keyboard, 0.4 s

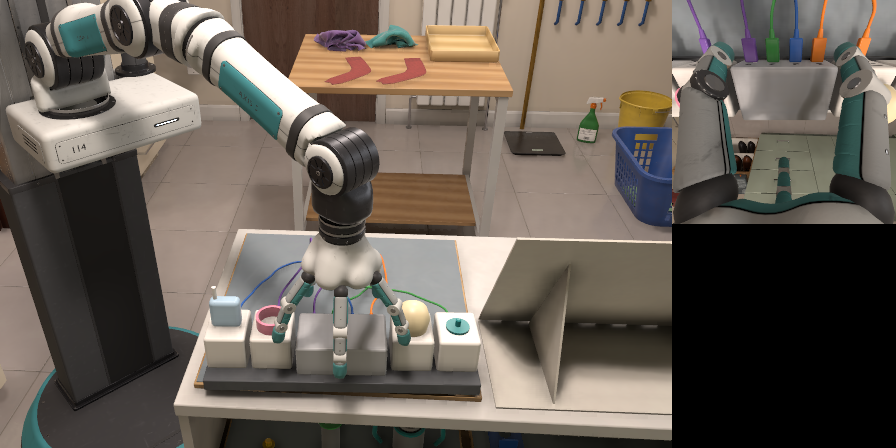R 5 592 692, 0 100 1, 56 1 -83, 158, tips 0 -90 146, 86 -28 146, 53 73 146, -53 72 147, -86 -28 147. Base. Camera 1560, 0 53 85, 100 0 0

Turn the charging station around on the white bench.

> a1 f29
